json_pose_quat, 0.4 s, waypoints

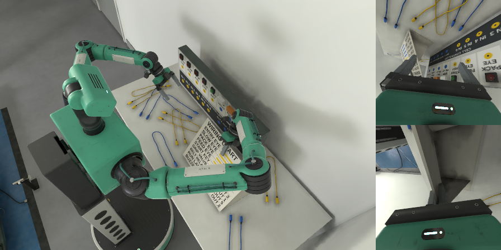R 498 -283 1018, -51 -8 -85, 85 -15 -50, 3. L 534 159 1066, 22 -60 -77, 94 34 0, 110. Base. Camera -26 -627 2127, 37 43 -82, 77 -64 0
{"right": {"position": [0.498, -0.283, 1.018], "rotation": [0.143, -0.724, -0.634, 0.229], "gripper": 0.003}, "left": {"position": [0.534, 0.159, 1.066], "rotation": [0.279, 0.539, 0.770, -0.197], "gripper": 0.110}, "base": [0.000, 0.000, 0.000]}

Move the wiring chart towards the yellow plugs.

{"right": {"position": [0.498, -0.283, 1.022], "rotation": [0.146, -0.726, -0.632, 0.227], "gripper": 0.000}}
